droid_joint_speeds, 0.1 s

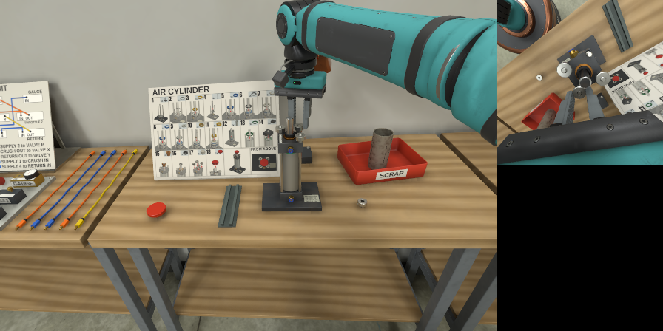R joints -11 -4 92 0 92 45, 600 107 226, 0 0 -100, 55 84 0, 23. Base. Camera -18 317 539, 83 -10 -56, -17 -98 -9

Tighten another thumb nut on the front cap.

[-0.01, -0.02, 0.02, -0.02, -0.03, 2.07, 0.85, 0.000, 0.000, 0.00]
